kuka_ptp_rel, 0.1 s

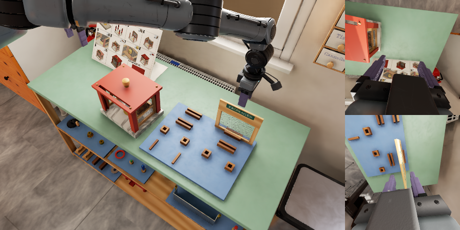R joints 73 49 -112 40 -57 17 -1, 505 -590 263, 0 0 -100, 100 -2 0, 41. L joints 82 34 -112 109 -67 -15 -23, 388 161 313, -1 1 -100, 12 99 1, 90. Torso joints 784. Base. Camera -177 -714 978, 52 34 -79, 55 -84 0

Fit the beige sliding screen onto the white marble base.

L: PTP_REL {A1 0.32, A2 2.50, A3 -0.25, A4 0.44, A5 0.35, A6 0.16, A7 -2.17}
